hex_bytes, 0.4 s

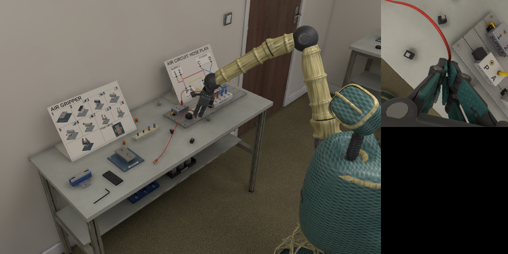R 47 1063 1661, -29 94 19, 21 -13 97, 5. Base. Camera 2029, 0 57 82, 100 0 0

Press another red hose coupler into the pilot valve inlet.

826C459156A4A05D56FFF800800800
